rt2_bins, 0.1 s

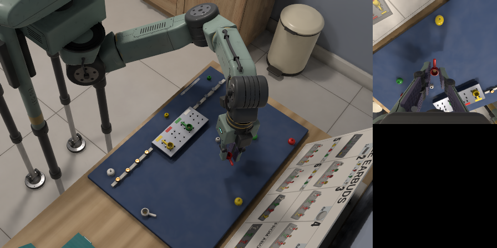R 726 15 77, 0 0 -100, -53 -85 0, 18. Base. Camera 932 -541 1006, -30 49 -82, 78 62 8

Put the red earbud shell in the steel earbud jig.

0 126 127 129 128 128 114 224 128 128 128
